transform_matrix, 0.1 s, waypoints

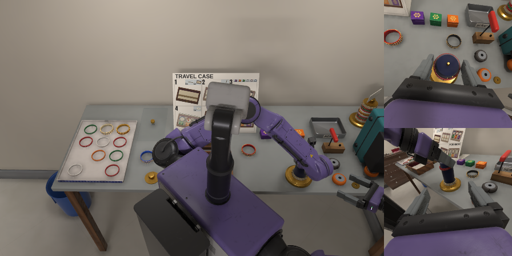R 583 -179 877, -8 98 -21, 100 8 0, 94. L 568 -1 884, 58 45 -68, 62 -79 0, 68. Base. Camera -271 -296 1858, 44 55 -71, 76 -65 -2
right matrix: -0.017 0.997 -0.081 0.583 0.206 0.083 0.975 -0.179 0.978 -0.001 -0.207 0.877; gripper: 0.094
left matrix: 0.537 0.616 0.577 0.568 0.420 -0.788 0.451 -0.001 0.732 0.000 -0.681 0.884; gripper: 0.068
base: 0.000 0.000 0.000

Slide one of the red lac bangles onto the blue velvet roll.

right matrix: -0.021 0.996 -0.087 0.584 0.211 0.090 0.973 -0.179 0.977 0.002 -0.212 0.877
left matrix: 0.537 0.616 0.576 0.568 0.420 -0.788 0.450 0.000 0.731 0.000 -0.682 0.864; gripper: 0.066
base: 0.001 0.000 0.001
